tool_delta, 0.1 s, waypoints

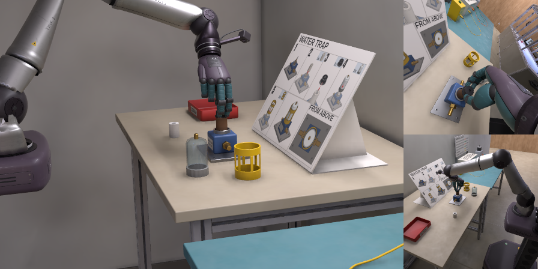R 36 382 1629, -1 100 -1, 21 0 -98, 20, tips 15 29 124, 25 63 125, 5 65 125, -10 43 56, -22 42 51. Base. Camera 494, -1 26 96, 100 3 0

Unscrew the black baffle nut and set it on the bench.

R500500500501501478485t503528489i497486495m500484493r500500500l501500500 B500500500
